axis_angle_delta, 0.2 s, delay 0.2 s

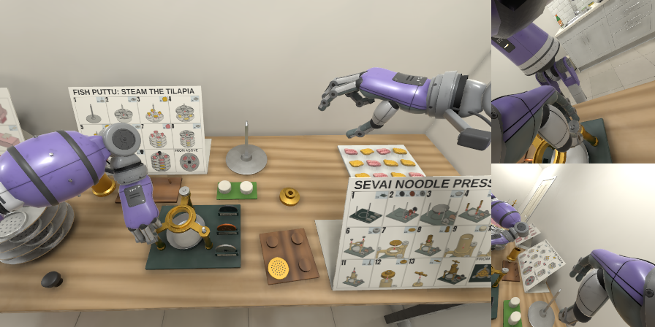R 449 -182 362, 32 38 -87, 56 66 50, 60, tips 15 10 124, 24 85 125, 7 85 125, -10 40 66. L 334 233 122, 1 0 -100, 92 38 0, 19, tips 16 -30 124, 24 -63 124, 5 -64 125, -10 -43 56. Base. Head 0 48. Camera 99 1 621, 67 0 -74, 0 -100 0

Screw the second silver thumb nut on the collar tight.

right position: 0.0 -0.1 0.0; rotation: 0.98 -0.09 0.20 0.1; gripper: 5.9; index: 0.0 0.0 0.0; ring: 0.0 0.0 0.0
left position: 0.0 -0.3 0.1; rotation: 0.04 0.04 -1.00 12.5; gripper: 0.4; thumb: -0.1 -2.9 -1.2; index: -0.2 1.2 -0.4; middle: 0.0 1.3 -0.5; ring: 0.0 0.0 0.0
base: 0.0 0.0 0.0
head: 0.0 -0.1
